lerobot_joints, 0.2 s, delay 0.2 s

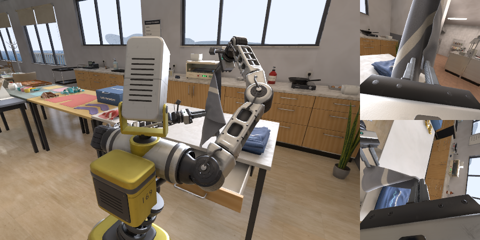R joints 131 20 -89 51 -62 70 -94, 584 -55 1339, 59 57 -57, 42 39 82, 2. L joints 61 39 -60 109 -148 13 37, 541 -3 1098, 60 -79 12, -80 -60 -1, 24. Torso joints 349. Base. Camera -377 -366 1448, 81 45 -37, 49 -87 1
{"right_j1.pos": 130.6, "right_j2.pos": 19.7, "right_j3.pos": -89.2, "right_j4.pos": 50.6, "right_j5.pos": -61.9, "right_j6.pos": 69.6, "right_j7.pos": -94.3, "right_grip.pos": 2, "left_j1.pos": 61.2, "left_j2.pos": 38.9, "left_j3.pos": -59.5, "left_j4.pos": 109.2, "left_j5.pos": -147.6, "left_j6.pos": 13.4, "left_j7.pos": 37.3, "left_grip.pos": 22, "t1.pos": 349.4, "forward.pos": 0.0, "left.pos": 0.0, "turn_left.pos": 0.0}

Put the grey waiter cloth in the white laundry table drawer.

{"right_j1.pos": 130.6, "right_j2.pos": 19.7, "right_j3.pos": -89.2, "right_j4.pos": 50.6, "right_j5.pos": -61.9, "right_j6.pos": 69.6, "right_j7.pos": -94.4, "right_grip.pos": 0, "left_j1.pos": 61.3, "left_j2.pos": 38.3, "left_j3.pos": -59.6, "left_j4.pos": 108.6, "left_j5.pos": -147.7, "left_j6.pos": 13.5, "left_j7.pos": 37.2, "left_grip.pos": 22, "t1.pos": 349.4, "forward.pos": 0.0, "left.pos": 0.0, "turn_left.pos": 0.0}
